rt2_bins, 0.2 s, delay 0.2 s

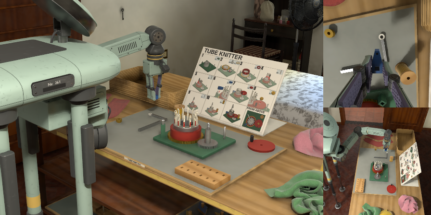R 729 190 120, 1 0 -100, 98 -18 1, 19. Base. Camera -648 -1124 763, 69 64 -34, 68 -73 1

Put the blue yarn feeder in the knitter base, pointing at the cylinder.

0 112 107 133 128 127 58 255 128 128 128
